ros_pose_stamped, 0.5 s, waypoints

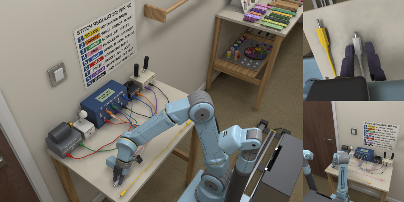R 379 299 865, -1 40 -92, 100 2 0, 20. Base. Camera -134 749 1939, 44 -59 -67, -80 -59 -1
pose: {position: {x: 0.3791, y: 0.2993, z: 0.8646}, orientation: {x: -0.686, y: -0.698, z: -0.144, w: 0.147}}
gripper: {position: 0.0196}
base: {forward: 0.0000, left: 0.0000, turn_left: 0.000}

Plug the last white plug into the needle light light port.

pose: {position: {x: 0.3790, y: 0.2993, z: 0.8647}, orientation: {x: -0.688, y: -0.695, z: -0.148, w: 0.149}}
gripper: {position: 0.0000}
base: {forward: 0.0000, left: 0.0001, turn_left: 0.000}
